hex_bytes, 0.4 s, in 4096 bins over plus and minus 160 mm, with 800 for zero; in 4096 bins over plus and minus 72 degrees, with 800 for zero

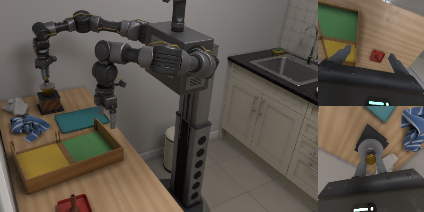R -637 796 1722, 0 100 0, -24 0 -97, 26. L -183 683 1099, 0 100 0, 52 0 -85, 110. Base. Camera 1010, 2 49 87, 100 -5 0

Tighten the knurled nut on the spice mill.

8018008007FD7F57FBA22800800800800800800000800800800
